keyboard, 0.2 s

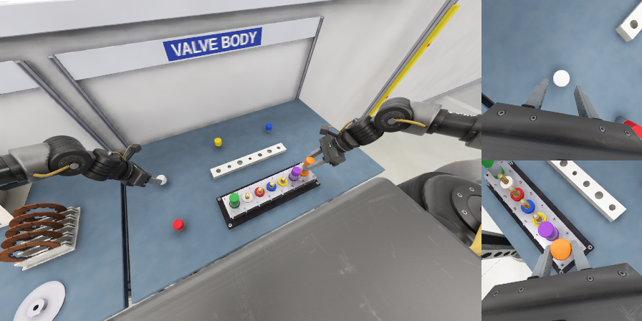R 282 525 387, -51 86 4, 8 0 100, 35. L -358 570 338, 23 92 33, 82 0 -57, 51. Base. Camera 652, 0 80 60, 100 0 0

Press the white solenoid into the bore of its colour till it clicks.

R> x34
